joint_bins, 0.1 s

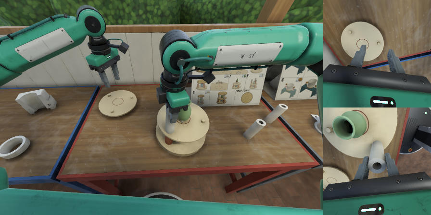R joints 110 22 -89 120 -70 89 -11, 398 -12 1032, 0 0 -100, -95 -33 0, 36. L joints 99 48 -79 105 100 -105 -52, 554 238 1053, 0 0 -100, -93 36 0, 50. Torso joints 555. Base. Camera 135 5 1346, 68 4 -73, 6 -100 0

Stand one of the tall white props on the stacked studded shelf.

128 128 128 128 128 128 128 115 128 128 128 128 128 128 128 117 128 128 128 128
